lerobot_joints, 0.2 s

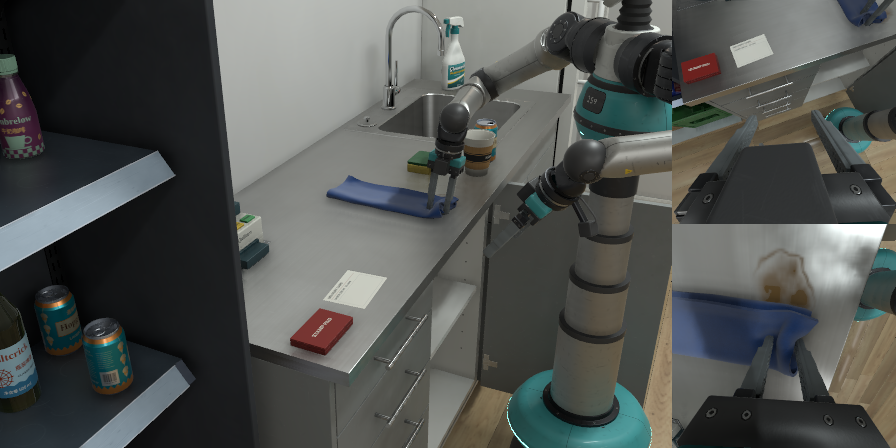R joints 25 56 -48 122 48 -89 8, 325 -220 927, 13 -4 -99, -69 72 -12, 31. L joints 93 79 -104 108 111 -50 -41, 409 239 1074, 28 -52 -81, -87 -50 2, 80. Torso joints 373. Camera 1010 1239 1677, -25 -86 -44, -96 29 -3
{"right_j1.pos": 25.2, "right_j2.pos": 56.1, "right_j3.pos": -48.2, "right_j4.pos": 121.9, "right_j5.pos": 47.6, "right_j6.pos": -89.3, "right_j7.pos": 8.3, "right_grip.pos": 39, "left_j1.pos": 92.6, "left_j2.pos": 78.9, "left_j3.pos": -104.0, "left_j4.pos": 107.7, "left_j5.pos": 111.3, "left_j6.pos": -50.4, "left_j7.pos": -41.4, "left_grip.pos": 100, "t1.pos": 373.0}

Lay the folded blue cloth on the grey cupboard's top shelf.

{"right_j1.pos": 25.4, "right_j2.pos": 55.9, "right_j3.pos": -48.3, "right_j4.pos": 120.3, "right_j5.pos": 48.5, "right_j6.pos": -88.9, "right_j7.pos": 7.3, "right_grip.pos": 27, "left_j1.pos": 92.6, "left_j2.pos": 78.9, "left_j3.pos": -104.0, "left_j4.pos": 107.7, "left_j5.pos": 111.3, "left_j6.pos": -50.4, "left_j7.pos": -41.4, "left_grip.pos": 100, "t1.pos": 372.7}
